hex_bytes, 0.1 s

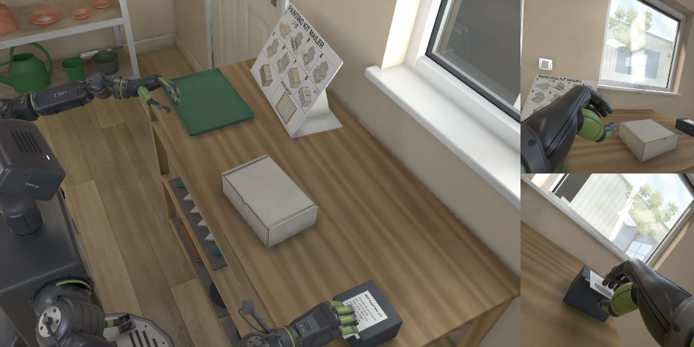R 192 963 507, 64 71 31, 63 -71 31, 26, tips 15 26 124, 21 66 126, 4 68 125, -12 68 122, -28 70 109. L -237 828 1095, 73 43 -53, -67 57 -47, 18, tips 15 -30 124, 21 -63 126, 4 -63 126, -13 -64 122, -28 -66 109. Base. Camera 1843, 2 71 70, 100 -2 0

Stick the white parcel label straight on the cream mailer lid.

800800800800800800D2280181A8008007E28008007EC8008007E78008007E7800800800800800800800D06800800800800800800800800800800800800800800800800800800
